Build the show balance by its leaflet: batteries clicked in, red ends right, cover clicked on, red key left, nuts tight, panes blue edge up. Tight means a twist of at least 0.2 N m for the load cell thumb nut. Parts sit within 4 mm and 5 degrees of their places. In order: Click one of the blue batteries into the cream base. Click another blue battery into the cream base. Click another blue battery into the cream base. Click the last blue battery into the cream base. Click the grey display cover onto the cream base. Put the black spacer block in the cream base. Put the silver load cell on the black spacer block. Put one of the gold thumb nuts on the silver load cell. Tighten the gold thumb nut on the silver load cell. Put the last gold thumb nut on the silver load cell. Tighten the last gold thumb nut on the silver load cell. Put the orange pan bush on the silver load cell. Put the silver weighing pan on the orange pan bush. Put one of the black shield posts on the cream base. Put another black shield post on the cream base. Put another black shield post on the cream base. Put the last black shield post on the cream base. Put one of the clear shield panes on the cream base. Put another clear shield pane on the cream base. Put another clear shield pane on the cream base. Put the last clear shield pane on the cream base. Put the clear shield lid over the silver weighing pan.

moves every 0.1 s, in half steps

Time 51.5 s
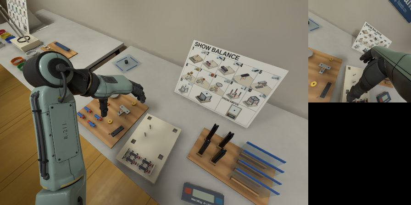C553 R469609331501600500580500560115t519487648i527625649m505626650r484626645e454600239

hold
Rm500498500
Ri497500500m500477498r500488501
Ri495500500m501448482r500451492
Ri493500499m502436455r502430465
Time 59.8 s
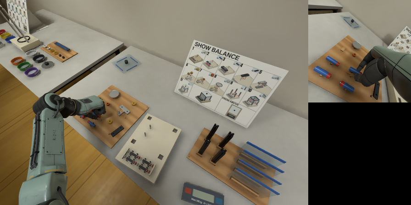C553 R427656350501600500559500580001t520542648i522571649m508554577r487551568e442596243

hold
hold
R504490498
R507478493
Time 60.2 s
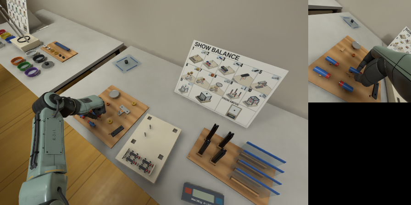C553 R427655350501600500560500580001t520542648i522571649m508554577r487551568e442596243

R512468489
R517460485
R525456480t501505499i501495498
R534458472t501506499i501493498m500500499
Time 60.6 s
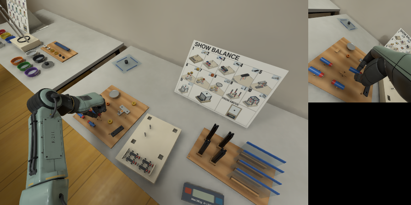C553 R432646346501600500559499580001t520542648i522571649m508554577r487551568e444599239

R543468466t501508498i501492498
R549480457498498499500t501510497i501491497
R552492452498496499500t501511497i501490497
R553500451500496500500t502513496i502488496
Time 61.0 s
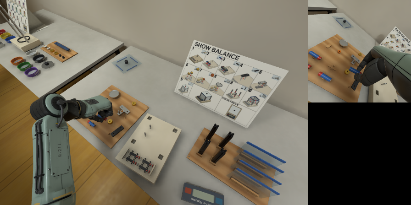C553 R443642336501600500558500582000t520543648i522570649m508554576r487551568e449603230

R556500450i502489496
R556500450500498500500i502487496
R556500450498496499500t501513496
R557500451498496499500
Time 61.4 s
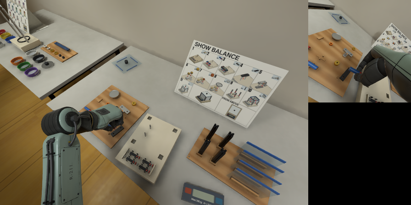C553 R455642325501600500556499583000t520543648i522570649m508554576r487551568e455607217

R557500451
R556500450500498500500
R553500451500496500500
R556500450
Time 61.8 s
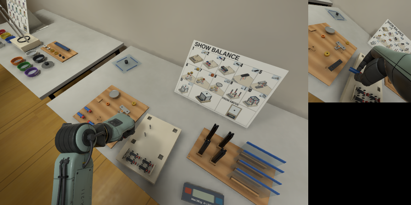C553 R468642314500600500554500584000t520543648i522570649m508554576r487551568e458608205

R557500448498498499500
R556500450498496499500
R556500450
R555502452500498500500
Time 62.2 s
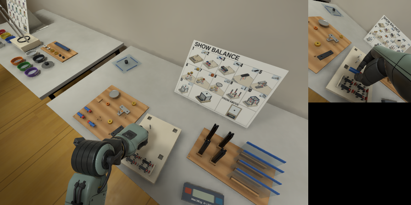C553 R480642303500600500552500586000t520546647i522566648m508554576r487551568e458608194

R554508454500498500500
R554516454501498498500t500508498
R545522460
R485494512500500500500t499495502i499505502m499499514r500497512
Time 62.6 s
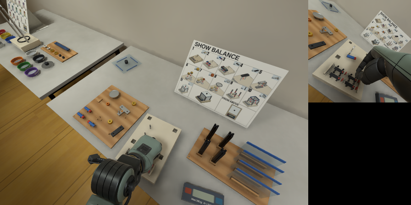C553 R490645295500600501551500586000t520550647i522564648m508553576r487551568e455608186

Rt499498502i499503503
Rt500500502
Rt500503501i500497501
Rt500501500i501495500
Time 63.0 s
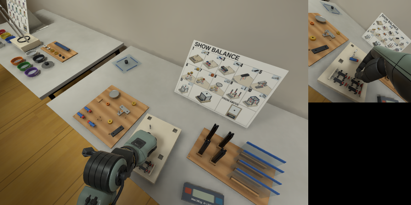C553 R486643298500600500551500586000t520548649i522567651m508553590r487548580e457608189

Rt500501499i500497499
Rt500492501i499509501
Rt500477504i498527503
Rt499462503i497547501
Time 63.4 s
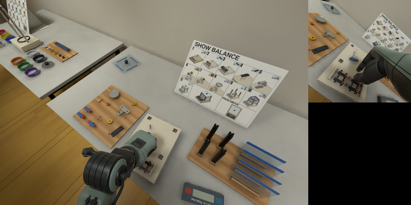C553 R486643298500600501551500586003t519540651i521571652m507553590r487548580e457608189

Rt501457500i498548498
Rt502467497
Rt500475495i500517497
Ri500511497
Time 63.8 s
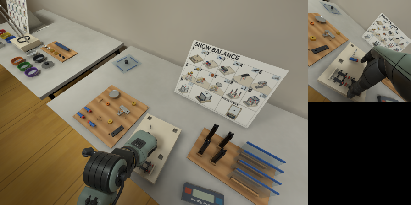C553 R486643298500600501551500586075t520491649i519619650m507553590r487548580e457608189

Rt499493498
Rt500502500i500499500
R502500504t500507501i500493501
R502500508500498500500t500510501i500490501
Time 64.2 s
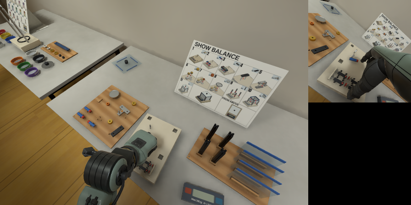C553 R486643299500600501550500586073t520493649i519617650m507553590r487548580e457608189

R502500511500494500500t500511500i500490500
R505500515500492500500t500511500i500490500
R506500520500490500500t500511500i500490500
R505500522500490500500t500509499i500490495
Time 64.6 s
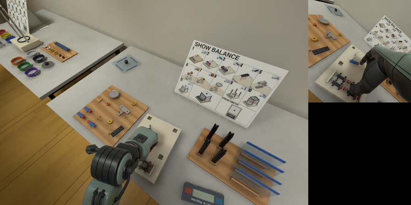C553 R487643303500600500545500590052t520507649i520604650m507553590r487548580e457608193

R507502523500490500500t500510493i500490489
R505502525500488500500t501511486i501490485
R505502525500488500500t501510483i502491485
R507500523500488500500t501506488i502491491
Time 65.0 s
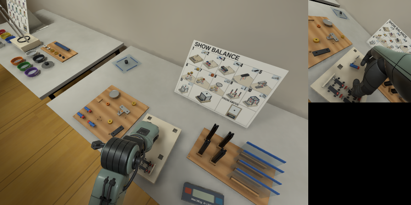C553 R488643308500600500536500593031t521521633i522589632m507553590r487548580e459609198

R507500523500488500500t502506493i502491496
R505500525501488498500t501507497i501494499
R504502524501488498500t501509498i501495500
R505502522500490500500t500508499i500496500
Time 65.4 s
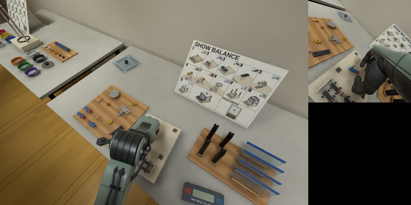C553 R489644313501600500527500596018t522530629i523581630m507553590r487548580e460608203

R507500523500490500500t500503500
R507502523500488500500i500498500
R503500521500490500500t500501500
R503500518500492500500t500498500
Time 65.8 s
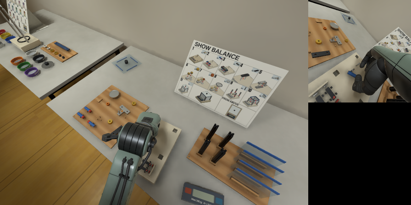C553 R490644318501600499520500598015t522532629i523579630m507553590r487548580e462608209

R503500514502494501500t501502499i501496499m500500499r500500499
R503502507500496500500t500502500i500499500m501500500r500501500
R502500504t500503499i500498499m500500499r500500499
Rt500501500i500502500m500500501r500500501
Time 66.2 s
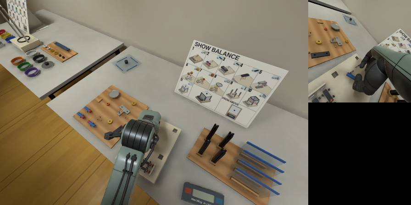C553 R491644320500600499517500598012t522534628i523577630m508553589r487549579e463608211

hold
Ri500501501
hold
R500504500502498501500
R500512500
R503520499
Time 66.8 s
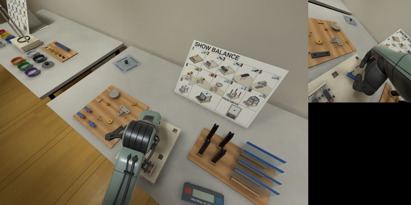C553 R491645320500600500516500599012t522534628i524579631m508552590r487548580e463608210

R504526498501498498500
R504534498
R504538498500498500500
R504536498
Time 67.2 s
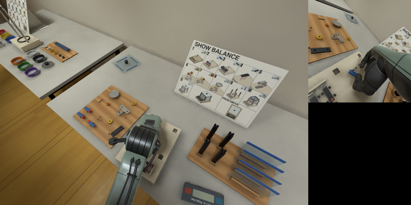C553 R492651320501600500515499599012t522534628i524579631m508552590r487548580e463608209

R501532498
R498524499
R500520500i499503501
R501516503i499504501
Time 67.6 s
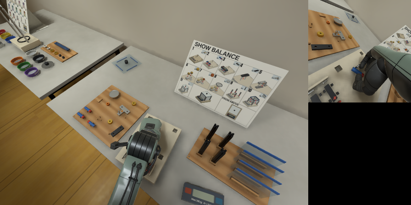C553 R492656319501600502515498599011t522534628i524575630m508552590r487548580e462608208

Ri499505501
Ri499506502
Ri499507502
hold
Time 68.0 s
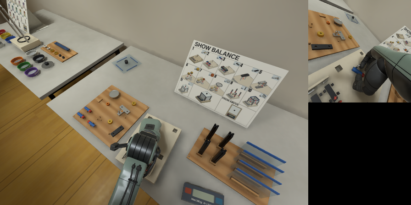C553 R491657319501600503515497599011t522534628i524575629m508552590r487548580e462608207

R504508505i499508503
R504504505
R503502507i498508503
R503502507i498508502
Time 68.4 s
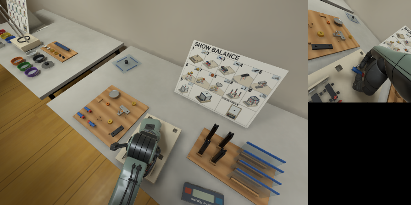C553 R491657319501600502514498599011t522534628i523577630m508552590r487548580e462608207

Ri498509502
R503500507
Ri498509502
Ri498509502
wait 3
R501496506i498509502
R505490508
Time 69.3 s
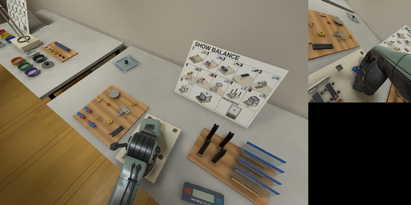C553 R491656318501600502515498599013t522534628i523580631m508552590r487548580e462608207

R509490508497504501500
R512492508498508499500
R514496504498510499500i499506501
R512498503499512502500i499505501
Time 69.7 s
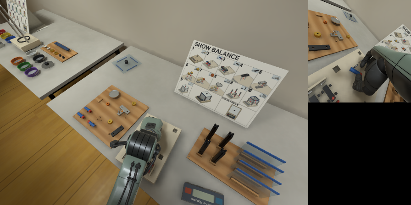C553 R493655319501600501519498598015t522534628i522583632m508552590r487548580e462608208

R511500502499512502500i499502501
R509500501498508499500i501496499
R506498499498504499500i501494498
Ri501494498
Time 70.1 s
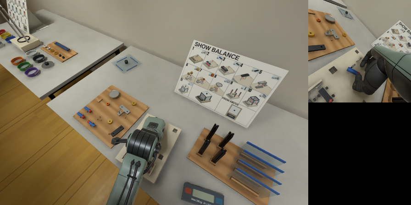C553 R495655319501600501525499597014t523534628i523582631m508552590r487548580e462608208

hold
hold
hold
R500504500
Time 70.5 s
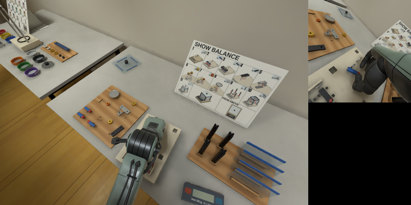C553 R495655319501600501525499597013t523534628i523579630m508552590r487548580e462608208

R500510500
R500512500
R500512500
R500510500
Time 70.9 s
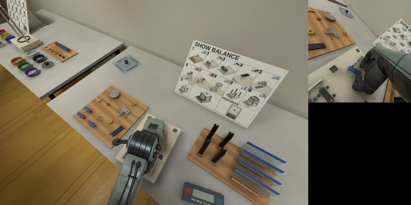C553 R495657319501600500525499597013t523534628i523579630m508552590r487548580e462608208

R500510500
R498510499
R498508499
R500506500
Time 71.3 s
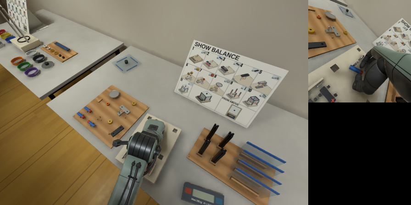C553 R495659319501600500525499597013t523534628i523579630m508552590r487548580e462608208

R500504500
R500504500
R500506500
R500506500
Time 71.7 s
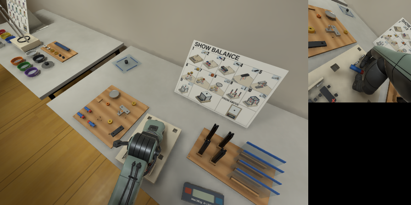C553 R495660319501600501525499597013t523534628i523579630m508552590r487548580e462608208

R500504500
R500506500
R501508498
R500500500
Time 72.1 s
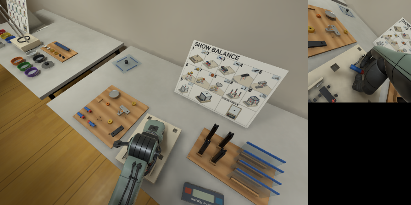C553 R495661319501600501525499597012t523534628i523578629m508552590r487548580e462608208

Rt500499500i500501501
R500500500t500501499i500497499m500500498r500500499
Rt500505498i501494498m500499496r500500496
Rt500508497i501492497
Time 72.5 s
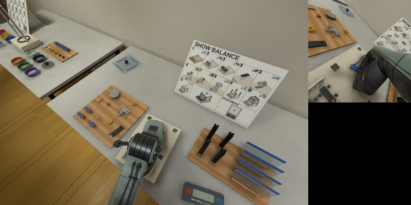C553 R495661319501600501525499597007t523537627i524574629m508552587r487549578e462608208

Rm500500496r500500496
Rt500498502i500502502m500501503r500500503
Rt500499503i500500503
Rt500497502i500501502r500500503
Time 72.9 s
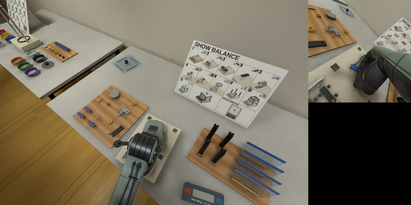C553 R495661319501600501525499597005t523539628i524573630m508552589r487548579e462608208

R500502500t500501500i500497500m500500497r500501497
Rt500503499i500496499r500500496
Rm500500496
Rm500500496r500500497
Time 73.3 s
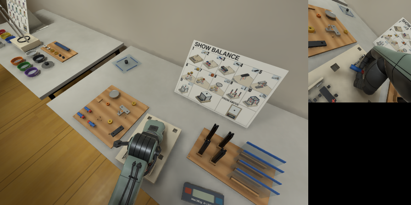C553 R495661319501600501525499597002t523540628i524570629m508552585r487549575e462608208

Ri500498500m500500496r500500497
R501502498t500503499m500500496r500500497
Rm500500496r500501497
Ri500497499r500501497
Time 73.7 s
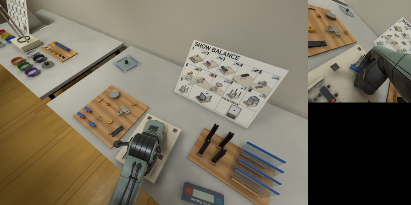C553 R495661319501600501525499597002t522540628i524570630m508553580r487549571e462608208

Rm500501498
R500504500t500503499r500501498
hold
R498502499
hold
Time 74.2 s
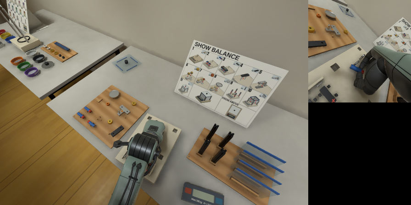C553 R495661319501600501525499597002t522540628i524570629m508553578r487551569e462608208

hold
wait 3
R500498500
R500494500
R500488500
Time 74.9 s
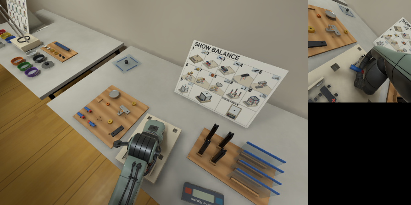C553 R495661319501600500525499597002t522540628i524570630m508553578r487551569e462608208

R500482500
R500480500
R500482500
R502482501
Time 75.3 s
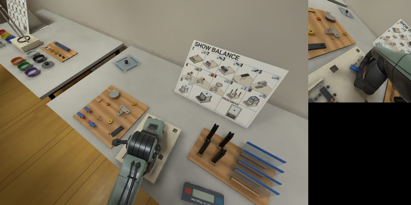C553 R495657319501600501525499597002t522540628i524570630m508553578r487551569e462608208

R502482501
R500482500
R500482500
R500482500
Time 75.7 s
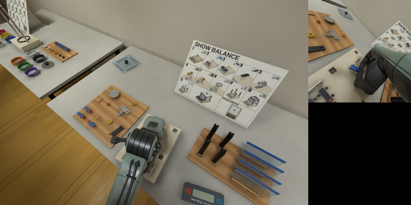C553 R495653319501600501525499597002t522540628i524570630m508553578r487551569e462608208

R500486500
R500492500
hold
hold
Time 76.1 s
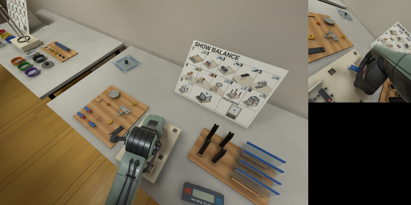C553 R495651319501600501525499597002t522540628i524570630m508553578r487551569e463608209

R499500494500504500500
R499500487500506500500
R499500480500508500500
R500502474500510500500
